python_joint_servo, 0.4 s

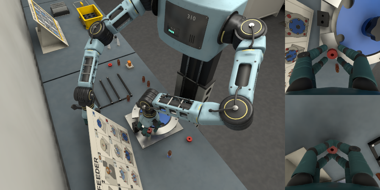R joints 58 28 -88 60 -109 65 2, 527 -197 877, 0 1 -100, -82 -57 -1, 0, tips 19 -2 130, 19 6 130, -19 3 129, -19 -4 130. L joints 65 30 -98 102 63 -75 68, 388 71 945, 0 0 -100, -99 17 0, 24, tips 19 20 131, 19 -20 131, -19 -20 131, -19 20 131. Torso joints 879. Base. Camera 742 397 1753, -45 -47 -76, -70 71 -2
right.servo_j([1.020, 0.482, -1.539, 1.050, -1.896, 1.131, 0.028])
right.gripper.move(0.000)
right.move_thumb(0.019, -0.002, 0.130)
right.move_index(0.019, 0.006, 0.130)
right.move_middle(-0.019, 0.003, 0.129)
right.move_ring(-0.019, -0.004, 0.130)
left.servo_j([1.131, 0.525, -1.714, 1.782, 1.107, -1.313, 1.180])
left.gripper.move(0.024)
left.move_thumb(0.019, 0.020, 0.131)
left.move_index(0.019, -0.020, 0.131)
left.move_middle(-0.019, -0.020, 0.131)
left.move_ring(-0.019, 0.020, 0.131)
torso.move(0.879)
base.move(0.000, 0.000, 0.000)

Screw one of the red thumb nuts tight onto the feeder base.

right.move_thumb(0.018, 0.003, 0.127)
right.move_index(0.019, -0.005, 0.125)
right.move_middle(-0.019, -0.006, 0.125)
right.move_ring(-0.019, 0.006, 0.124)
left.servo_j([1.015, 0.528, -1.583, 1.778, 1.035, -1.393, 2.132])
left.move_middle(-0.019, -0.021, 0.131)
